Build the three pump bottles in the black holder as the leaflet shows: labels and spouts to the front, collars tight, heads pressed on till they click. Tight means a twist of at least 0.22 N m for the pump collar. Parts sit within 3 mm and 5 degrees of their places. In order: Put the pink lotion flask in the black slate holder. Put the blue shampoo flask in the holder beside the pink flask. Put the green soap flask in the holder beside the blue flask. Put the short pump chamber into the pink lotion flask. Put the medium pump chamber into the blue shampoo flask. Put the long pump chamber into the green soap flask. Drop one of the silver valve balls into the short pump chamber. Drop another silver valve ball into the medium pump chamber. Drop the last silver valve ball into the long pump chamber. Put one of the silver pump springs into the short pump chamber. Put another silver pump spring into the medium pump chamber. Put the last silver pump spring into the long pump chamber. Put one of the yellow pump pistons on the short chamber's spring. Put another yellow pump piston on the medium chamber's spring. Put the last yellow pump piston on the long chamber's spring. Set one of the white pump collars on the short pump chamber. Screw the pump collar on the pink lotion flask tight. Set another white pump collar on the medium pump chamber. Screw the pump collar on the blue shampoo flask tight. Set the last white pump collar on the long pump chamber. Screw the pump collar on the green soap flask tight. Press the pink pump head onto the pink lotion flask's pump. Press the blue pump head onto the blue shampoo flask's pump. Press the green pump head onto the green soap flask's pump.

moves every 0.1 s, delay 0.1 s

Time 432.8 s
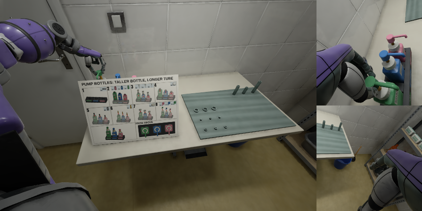C546 R636539243500600500561500580096t515488623i521606624m504606625r487607622e606530162 L423586395502600497429499429017t514472624i523440625m507440625r490457556e402532309 E537546

hold
L500504500
L500507500
L500509500
L500510500
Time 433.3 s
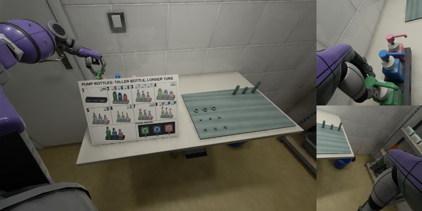C546 R636539243500600500561500580096t515488623i521606624m504606625r487607622e606530162 L423587395502600497429499429017t514472624i523440625m506439625r490457556e402532309 E537546

hold
L499506501500501500500
hold
hold
hold
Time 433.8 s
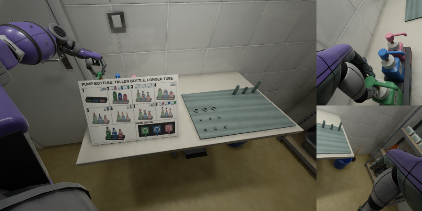C546 R636539243500600500561500580096t515488623i521606624m504606625r487607622e606530162 L423589395503600497429500430017t514472624i523440625m506440624r490457556e402533309 E537546

hold
hold
L500501500
L500498500
L500495500
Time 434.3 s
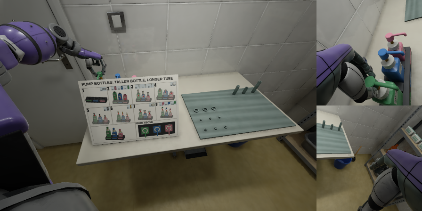C546 R636539243500600500561500580096t515488623i521606624m504606625r487607622e606530162 L423588395503600497429500430017t514472624i523440625m506440624r490457556e402533309 E537546

L500493500
L500494500t504475492
hold
hold
hold
